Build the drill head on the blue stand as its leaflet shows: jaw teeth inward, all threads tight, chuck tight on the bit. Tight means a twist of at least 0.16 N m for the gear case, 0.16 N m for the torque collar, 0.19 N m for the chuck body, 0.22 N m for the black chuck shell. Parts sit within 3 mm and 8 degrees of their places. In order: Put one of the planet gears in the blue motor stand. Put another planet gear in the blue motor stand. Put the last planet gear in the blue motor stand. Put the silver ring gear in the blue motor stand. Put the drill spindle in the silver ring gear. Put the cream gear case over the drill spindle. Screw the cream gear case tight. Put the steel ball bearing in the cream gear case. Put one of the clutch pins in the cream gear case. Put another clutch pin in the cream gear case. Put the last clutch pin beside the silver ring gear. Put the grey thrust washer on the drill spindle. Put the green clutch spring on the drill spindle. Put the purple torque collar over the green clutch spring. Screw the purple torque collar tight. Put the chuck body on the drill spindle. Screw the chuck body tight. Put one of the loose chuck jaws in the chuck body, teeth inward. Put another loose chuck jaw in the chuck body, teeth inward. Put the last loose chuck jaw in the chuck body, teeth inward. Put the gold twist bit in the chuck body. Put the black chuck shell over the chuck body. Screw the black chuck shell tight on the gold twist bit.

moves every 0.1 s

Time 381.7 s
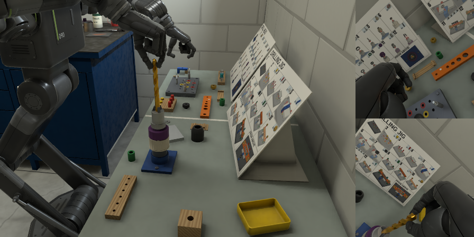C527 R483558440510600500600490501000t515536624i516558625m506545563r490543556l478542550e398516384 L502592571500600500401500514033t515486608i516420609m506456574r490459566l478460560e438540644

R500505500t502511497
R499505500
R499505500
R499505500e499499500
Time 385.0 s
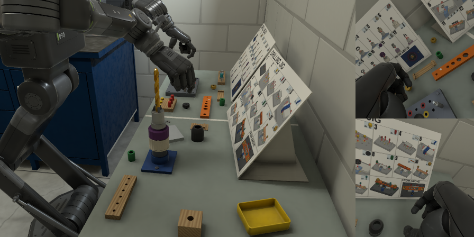C527 R503586463519595522582497443012t515527624i515566625m507543574r490540566l479539560e434519401 L502592571500600500401500514033t515486608i516420609m506456574r490459566l478460560e438540644

R523557527511523493500
R521557526510522493500e535545537
R517553522508518494500e528541536
R511544514505514495500e518533527
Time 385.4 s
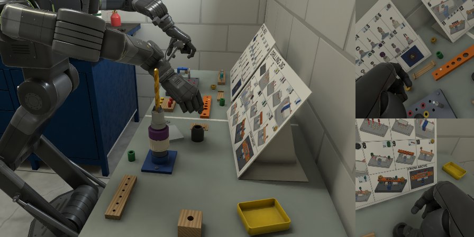C527 R513607473534590527563500422012t515527624i515566625m507543574r490540566l479539560e448536414 L502592571500600500401500514033t515486608i516420609m506456574r490459566l478460560e438540644

R505532507503509497500
R501515502
R499503500501501499500
hold
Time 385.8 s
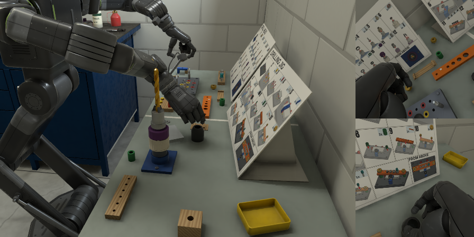C527 R514616475539588526556500417012t515527624i515566625m507543574r490540566l479539560e450542419 L502592571500600499401500514033t515486608i516420609m506456574r490459566l478460560e438540644

R499499499
hold
hold
R499499498
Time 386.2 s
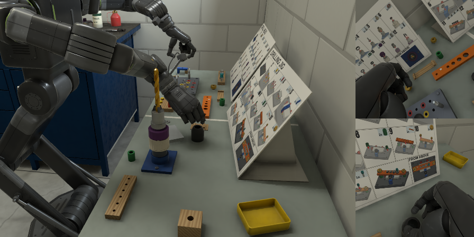C527 R514616475539588527556500417012t515527624i515566625m507543574r490540566l479539560e450542419 L502592571500600499401500514033t515486608i516420609m506456574r490459566l478460560e438540644

hold
hold
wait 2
Rt500497501i500505501m499500503
Rt500485502i500516502m499502517
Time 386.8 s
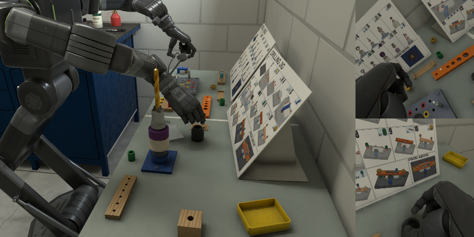C527 R514616475539588527556500417013t515527624i515567625m506543575r490540566l479539560e450542419 L502592571500600499401500514033t515486608i516420609m506456574r490459566l478460560e438540644

Rt500472501i502528501m498521540
Rt500466498i506532498m499552546
Rt500475497i506521498m498553531
Rt500486497i506511498m502536512
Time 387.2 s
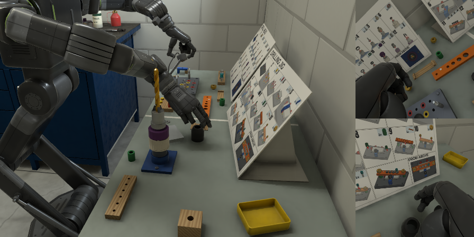C527 R514616475539588527556500417086t515493624i520602625m504587625r490540566l479539560e450542419 L502592571500600499401500514033t515486608i516420609m506456574r490459566l478460560e438540644

Ri504504499m502520501
Rm502510499
hold
Rt500506501i500498500m500500499
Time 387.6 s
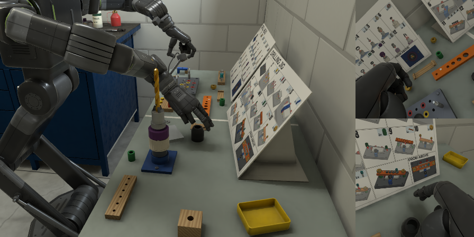C527 R514616475539588527556500417096t515488623i524604625m506606625r490540566l479539560e450542419 L502592571500600499401500514033t515486608i516420609m506456574r490459566l478460560e438540644

R498499498500501500500t500512501i500493500m500493500
R497499497500503500500t500515501i500490500m500487500
R496500496500504500500t500513500i500492499m500487500
R497501497500504500500t500511500i500491499m500488500
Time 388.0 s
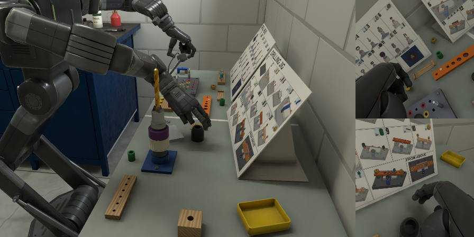C527 R514616474539588525554500416075t515503624i524593625m506594625r490540566l479539560e450543419 L502592571500600499401500514033t515486608i516420609m506456574r490459566l478460560e438540644

R497501498500504500500i500490500m500489500
R498501499500504500500i500494500m500495500
R498502499500505500500t500502500i500499500m501500500
R499502500500505500500t500506500i500499500m500499500r500500499l500500499
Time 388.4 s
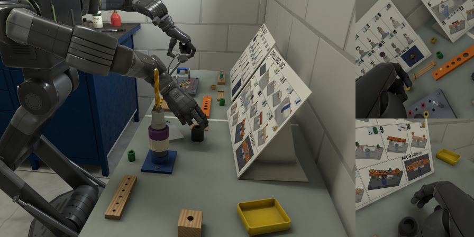C527 R513617474541588523549500413060t515510624i524585625m506586625r490540566l479539560e450544420 L502592571500600499401500514033t515486608i516420609m506456574r490459566l478460560e438540644

R499503500500504499500t500501500r500500499l500499500
R499504499500504499500t500502500i500497500
R498513499t500497500i500499500r500500501l500500501e498517503
R499521499m500499500e497523504
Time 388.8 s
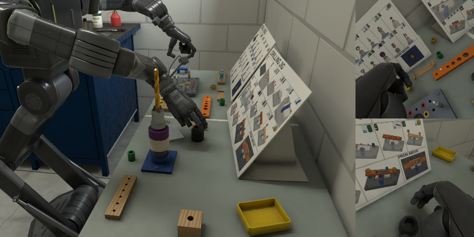C527 R513619474542588521545500410056t515512624i524583625m506584625r490540566l479539560e451547421 L502592571500600499401500514033t515486608i516420609m506456574r490459566l478460560e438540644

R499525499
R499522499500500500500e497519504
R498514500e497514502
Rr500500499
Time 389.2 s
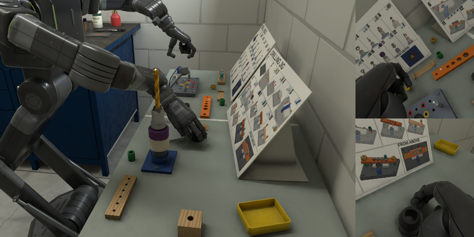C527 R513628474542588521544500410058t515511624i524583625m506584625r490540567l479539560e449555423 L502592571500600499401500514033t515486608i516420609m506456574r490459566l478460560e438540644

hold
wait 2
Rt500502500i500498500m500498500
Rt500505500i500495500m500495500
Ri500495500
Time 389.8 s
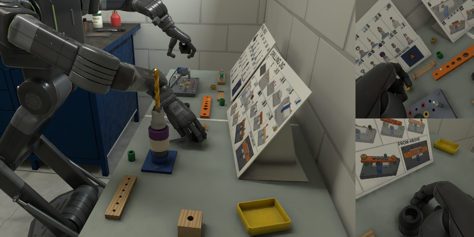C527 R513628474542588521544500410054t515512624i524581625m506582625r490540566l479539560e449555423 L502592571500600499401500514033t515486608i516420609m506456574r490459566l478460560e438540644

Rt500505500i500495500m500495500
Rt500504500i500495500m500495500
Rt500504500i500495500m500495500
Rt500504500i500495500m500495500
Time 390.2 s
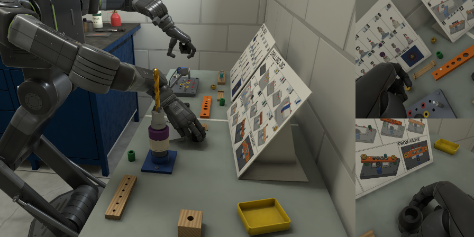C527 R513628474542588521544500410042t515517624i524575625m506575625r490540566l479539560e449555423 L502592571500600499401500514033t515486608i516420609m506456574r490459566l478460560e438540644

Rt500504500i500495500m500495500
Rt500499500i500498500m500495500
Ri500501500m500495500
Rt500506499i500497499m500498499l500500499
Rt501515498i499494499m500497499r500500497l500500497
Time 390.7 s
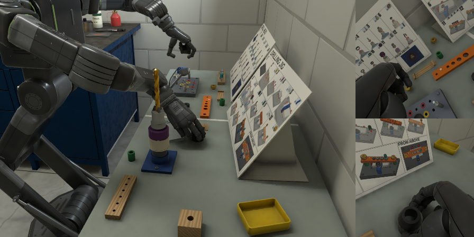C527 R513628474542588521544500410039t515517624i524572625m506570626r490540566l479539560e449555423 L502592571500600499401500514033t515486608i516420609m506456574r490459566l478460560e438540644

Rt501513498m500498499l501500497
Rt501512498m500496498r500500497
Rt501512498i499493499m500495498r500500497l501501497
hold
Rr500500497
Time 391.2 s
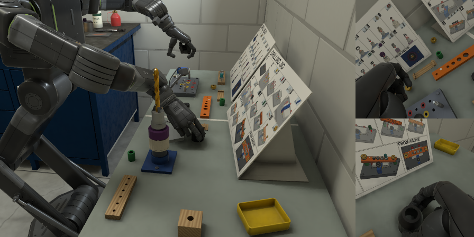C527 R513628474542588521544500410037t515520624i523572625m506571625r490540561l479540555e449555423 L502592571500600499401500514033t515486608i516420609m506456574r490459566l478460560e438540644

Rr500500497l500500498
R500492499
R500477499r500501497l500500498
R500459499
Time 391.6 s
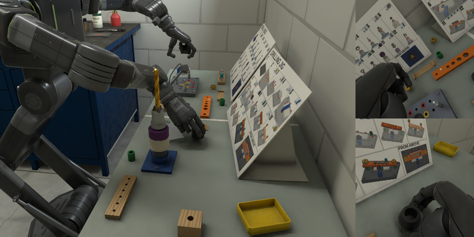C527 R514623474542588521544500410037t515520624i523572626m506571625r490540558l479540553e449554422 L502592571500600499401500514033t515486608i516420609m506456574r490459566l478460560e438540644

R499444499e501470489
R499434499t501514497r499501499l500501499e501463489
R499430499t501515497i499492498m500494498e500461490
R499431499500498500500t501517497i499491498m500493498r499502499l500501499e497463489
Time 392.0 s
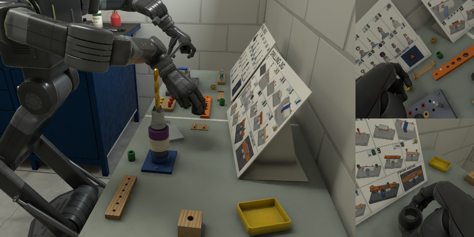C527 R513599474542588521544500410036t515520624i523572625m506571625r490541556l478541552e449542418 L502592571500600499401500514033t515486608i516420609m506456574r490459566l478460560e438540644

R499431499500493500500l500501499e493463486
R499432498500485500500e486464480
R500430497500474500500e476465471
R500431496500465501500e468468466 Le500500500
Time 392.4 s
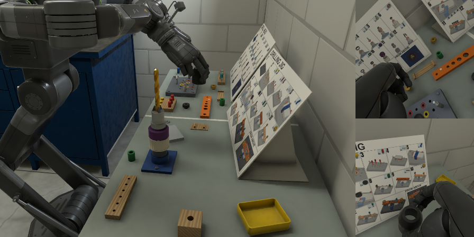C527 R513573474536588530564500423036t514520624i523572625m506571625r490543556l478542551e444528410 L502592571500600499401500514033t515486608i516420609m506456574r490459566l478460560e438541644

R500433495500459501500e464474466
R495438490500457500500e461481467
R487449480500457500500e456492465
R478463470501458500500e453500466
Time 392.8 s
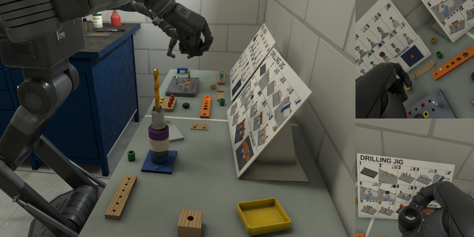C527 R510552469514589543595501469036t514520624i523572625m506571625r490543556l478542551e430520398 L502592571500600499401500514033t515486608i516420609m506456574r490459566l478460560e438540644

R472476462501459500500e455509470
R467485458501459499500
R464495455500460500500
R463499454500460500500
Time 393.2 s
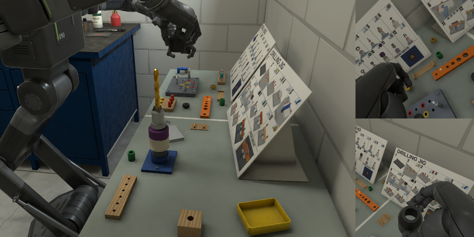C527 R496547454491589544598500521036t514520624i523572625m506571625r490543556l478542551e414524388 L502592571500600499401500514033t515486608i516420609m506456574r490459566l478460560e438541644

R462508454500462501500
R465518459501466501500
R476528473501478501500
R488531487500489501500t503517496
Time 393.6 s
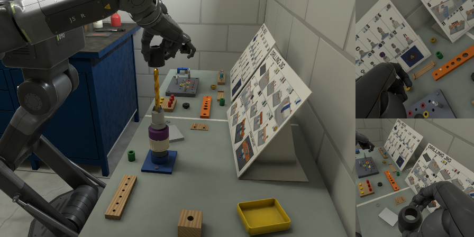C527 R485554440475589539583499556036t514520624i523572625m506571625r490543556l478542551e406530385 L502592571500600500401500514033t515486608i516420609m506456574r490459566l478460560e438540644

R497523497
hold
hold
hold
R499499500500499500500
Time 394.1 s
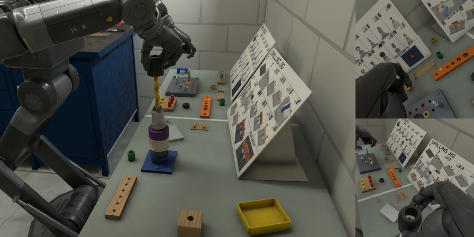C527 R484558440474589538582500557036t516520624i523572625m506571625r490543556l478542551e406532384 L502592571500600500401500514033t515486608i516420609m506456574r490459566l478460560e438540644

hold
hold
hold
R499499501
R499501501
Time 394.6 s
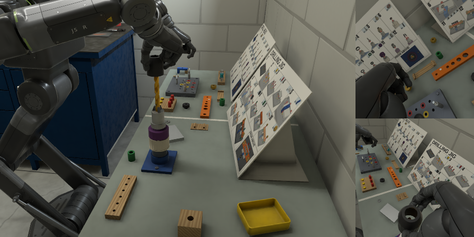C527 R484558440474589537582500558036t516520624i523572625m506571625r490543556l478542551e406532384 L502592571500600500401500514033t515486608i516420609m506456574r490459566l478460560e438541644

R500512501501501501500e497500499
R500524500502501501500
R500535500t501516497i499490498
R500539500501500500500
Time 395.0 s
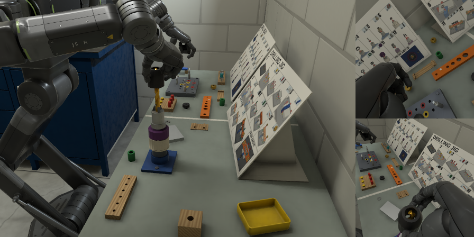C527 R484568440473588539582500557036t515520624i524572625m506571625r490543556l478542551e405533384 L502592571500600500401500514033t515486608i516420609m506456574r490459566l478460560e438540644

R499536500
R499530500
R499517500
hold
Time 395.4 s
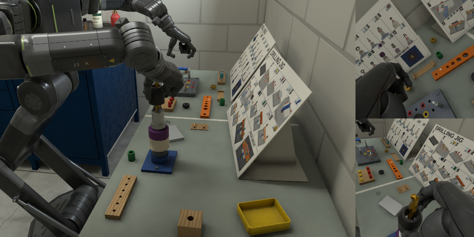C527 R484578440473588540582500557036t515520624i524572625m506571625r490543556l478542551e405537384 L502592571500600500401500514033t515486608i516420609m506456574r490459566l478460560e438540644

hold
hold
hold
R499499501
hold
R500499501
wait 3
R499500501
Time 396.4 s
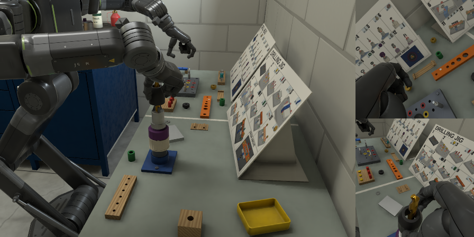C527 R485578440473588540582500557036t515520624i524572625m506571625r490543556l478542551e405537384 L502592571500600500401500514033t515486608i516420609m506456574r490459566l478460560e438540644

R499502501
R499505500
R500505500
R500505500
